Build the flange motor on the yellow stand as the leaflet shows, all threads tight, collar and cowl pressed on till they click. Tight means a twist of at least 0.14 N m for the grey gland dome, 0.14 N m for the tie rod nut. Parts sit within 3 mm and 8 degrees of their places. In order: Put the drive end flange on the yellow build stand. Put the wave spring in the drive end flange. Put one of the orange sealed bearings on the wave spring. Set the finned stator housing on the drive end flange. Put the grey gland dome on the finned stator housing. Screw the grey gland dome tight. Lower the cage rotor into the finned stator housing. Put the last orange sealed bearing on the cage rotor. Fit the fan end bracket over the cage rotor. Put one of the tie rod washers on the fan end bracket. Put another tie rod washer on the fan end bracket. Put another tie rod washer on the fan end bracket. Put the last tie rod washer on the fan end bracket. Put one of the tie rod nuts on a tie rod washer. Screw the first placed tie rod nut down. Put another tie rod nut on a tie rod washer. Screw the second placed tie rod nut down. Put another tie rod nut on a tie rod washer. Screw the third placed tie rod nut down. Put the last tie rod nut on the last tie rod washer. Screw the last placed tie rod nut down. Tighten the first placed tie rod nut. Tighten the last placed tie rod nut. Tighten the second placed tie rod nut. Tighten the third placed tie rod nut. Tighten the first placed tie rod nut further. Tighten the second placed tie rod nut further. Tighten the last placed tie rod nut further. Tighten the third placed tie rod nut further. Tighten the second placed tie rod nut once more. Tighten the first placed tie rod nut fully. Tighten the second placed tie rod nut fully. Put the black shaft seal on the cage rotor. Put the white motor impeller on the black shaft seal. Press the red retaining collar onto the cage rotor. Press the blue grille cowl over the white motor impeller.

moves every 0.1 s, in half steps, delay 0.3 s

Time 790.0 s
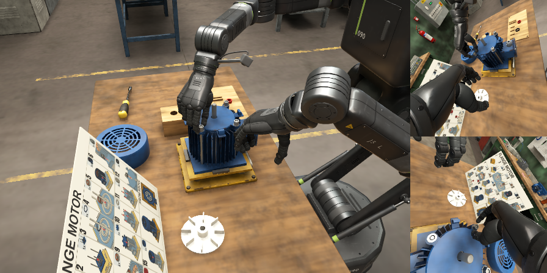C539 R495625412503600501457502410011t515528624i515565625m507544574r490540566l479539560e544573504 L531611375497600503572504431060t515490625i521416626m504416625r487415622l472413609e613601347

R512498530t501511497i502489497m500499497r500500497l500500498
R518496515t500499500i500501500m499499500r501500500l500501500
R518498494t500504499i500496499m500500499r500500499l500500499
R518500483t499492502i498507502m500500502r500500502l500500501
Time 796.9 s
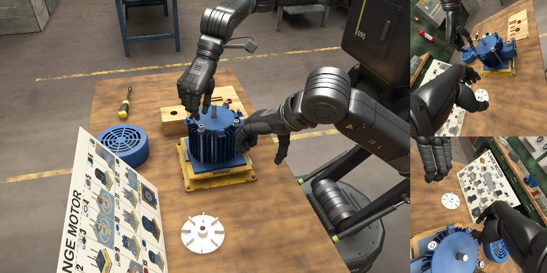C539 R496615412504600501448503415010t515530624i515565626m506544575r490540566l479539559e543565504 L531611375497600503572504431060t515490625i521416626m504416625r487415622l472413609e613601347

Rt501473496i501523496
hold
hold
Ri500501500
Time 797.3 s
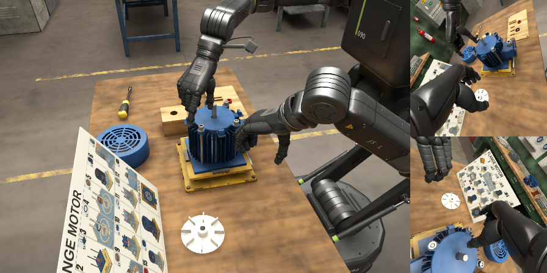C539 R496615412504600501448503415065t515493624i514602625m506544575r490540566l479539559e543565504 L531611375497600503572504431060t515490625i521416626m504416625r487415622l472413609e613601347

Rt500502501i500498501
R499496510501498502500t500508501i500492501
R496496516501496502500t500511501i500488501
R496496521501496502500t500514501i500488500
R498498524501494502500i500487491
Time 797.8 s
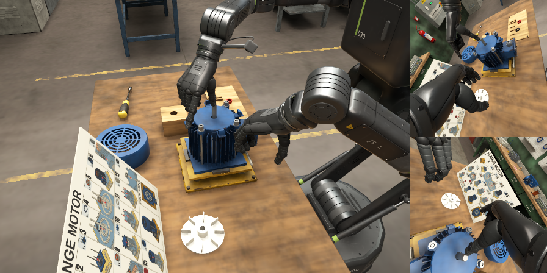C539 R496615413503600501448503414068t515490624i515602625m506544575r490540566l479539559e543565505 L531611375497600503572504431060t515490625i521416626m504416625r487415622l472413609e613601347

R492498539503492505500t500505499i500487484
R486498559504486507500t500501497i501489484
R480500581503480510500t500504493i501491490e492502569
R478502594504478511500t500510486i501490497
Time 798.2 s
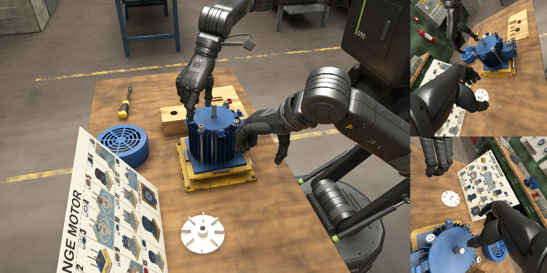C539 R494615418501600503452503412044t515504625i515582617m506544575r490540566l479539559e542566509 L531611375497600503572504431060t515490625i521416626m504416625r487415622l472413609e613601347

R481510580505482509500t500511484i501489500
R490520554503486505500t501510488i501495500
R497538527502492503500t501509494i501495500
R499546510t501509498
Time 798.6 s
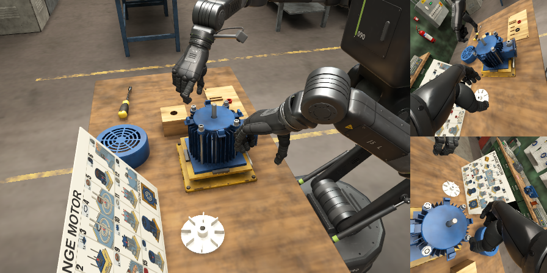C539 R489615433494600505463502407031t516512615i517572608m506544575r490540566l479539559e541566521 L531611375498600503572504431060t515490625i521416626m504416625r487415622l472413609e613602347

R501550502i500498499
R500540500t500506498i501492496m500500498r500500498l500500499
R503524501t500499500i499500500m500500499r500500499l500499500
Rt501502500i500501501m499500500r500500501
